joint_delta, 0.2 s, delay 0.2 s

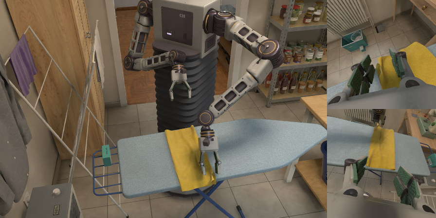R joints 22 11 -75 125 -5 -83 -138, 346 185 1044, 55 47 -69, 64 -77 -1, 80. L joints 88 66 -124 96 -149 53 105, 617 523 933, 51 43 -75, 65 -76 1, 51. Torso joints 494. Camera 1423 896 1917, -64 -49 -59, -59 81 -3

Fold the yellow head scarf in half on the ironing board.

R493499504499497502494500 L510510506512510509484501
